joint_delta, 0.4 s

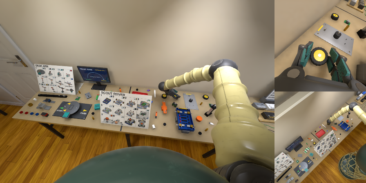R joints 89 38 40 78 64 76 -33, 777 -540 822, 0 -74 -67, -100 0 0, 54. Torso joints 827. Base. Camera 129 -15 1674, 66 -12 -74, -18 -98 0

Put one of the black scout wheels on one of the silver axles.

R508503499507503505498490
